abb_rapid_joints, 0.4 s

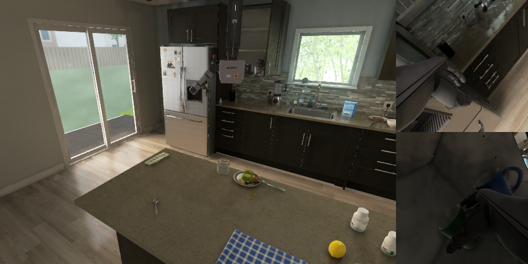R joints 71 22 46 142 50 -58, 822 -548 578, 95 -22 -21, -23 -97 0, 96, tips 15 -10 124, 26 103 125, 5 104 125, -16 104 122, -39 101 104. L joints -14 43 127 57 -65 -22, 399 303 195, 6 -6 -100, -70 71 -9, 35, tips 15 -21 125, 23 -72 125, 5 -72 125, -11 -40 66, -27 -38 60. Torso joints 683. Base. Camera -2660 102 852, 92 10 -37, 11 -99 0
T_ROB_R: MoveAbsJ [71.4,21.7,46.3,142.1,50.3,-57.8], vmax, fine, tool0;
T_ROB_R: g_MoveTo 96.0;
T_ROB_R: Set_thumb [14.9,-10.2,123.6];
T_ROB_R: Set_index [25.7,103.1,124.8];
T_ROB_R: Set_middle [5.0,103.8,125.4];
T_ROB_R: Set_ring [-15.9,104.0,121.6];
T_ROB_R: Set_little [-39.4,100.7,103.9];
T_ROB_L: MoveAbsJ [-13.6,42.6,127.2,57.4,-64.8,-21.6], vmax, fine, tool0;
T_ROB_L: g_MoveTo 35.5;
T_ROB_L: Set_thumb [15.2,-21.1,124.8];
T_ROB_L: Set_index [22.7,-71.5,125.0];
T_ROB_L: Set_middle [5.0,-71.6,125.4];
T_ROB_L: Set_ring [-11.3,-40.3,66.0];
T_ROB_L: Set_little [-27.1,-37.9,59.8];
Set_torso [682.5];
Set_base [0.0,0.0,0.0];

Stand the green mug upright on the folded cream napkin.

T_ROB_R: MoveAbsJ [78.3,21.3,32.6,137.6,43.1,-53.8], vmax, fine, tool0;
T_ROB_R: Set_thumb [15.0,-10.2,124.5];
T_ROB_R: Set_index [25.8,103.2,124.7];
T_ROB_R: Set_middle [5.0,103.5,125.3];
T_ROB_R: Set_ring [-16.1,104.0,121.6];
T_ROB_R: Set_little [-39.7,100.9,104.2];
T_ROB_L: MoveAbsJ [-13.6,42.7,127.2,57.4,-64.7,-21.5], vmax, fine, tool0;
T_ROB_L: Set_thumb [15.3,-20.7,124.9];
T_ROB_L: Set_index [22.9,-71.1,124.9];
T_ROB_L: Set_ring [-11.4,-40.3,66.6];
T_ROB_L: Set_little [-27.3,-37.5,59.1];
Set_base [-0.2,0.1,0.0];
